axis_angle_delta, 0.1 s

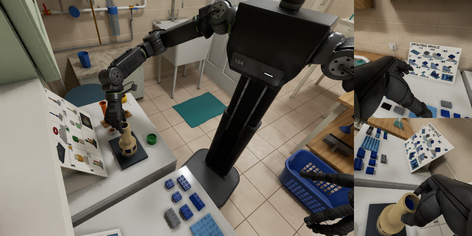R 532 -283 1044, -12 14 -98, 75 66 0, 23, tips 11 13 104, 12 60 105, 5 37 57, -8 34 51, -17 33 46. L 464 281 1257, 21 -61 -77, -94 -34 1, 81, tips 13 10 103, 18 -89 104, 3 -90 105, -11 -90 102, -24 -88 86. Base. Camera 750 148 1581, -56 -42 -71, -67 74 9

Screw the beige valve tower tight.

right position: -0.1 -0.1 0.0; rotation: 0.32 0.17 -0.93 23.6; gripper: 0.8; thumb: 0.3 2.5 -0.6; index: 0.4 -2.5 -0.8; middle: 0.0 0.0 -0.1; ring: 0.0 0.0 -0.2; little: 0.0 0.0 -0.2
left position: 0.0 0.0 0.0; rotation: 0.76 -0.58 0.28 0.1
base: 0.0 0.0 0.0
